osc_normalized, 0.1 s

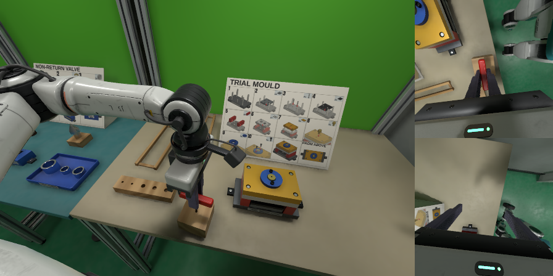R 481 -341 224, 0 0 -100, -99 -16 0, 128. L 348 144 114, 0 0 -100, -100 -4 0, 17. Base. Camera 149 32 503, 71 29 -64, 38 -93 0

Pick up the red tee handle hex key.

[0.000, 0.000, 0.000, 0.000, 0.000, 0.000, -1.00, -0.001, 0.000, 0.075, 0.000, 0.000, 0.000, 1.00, 0.000, 0.000, 0.000]
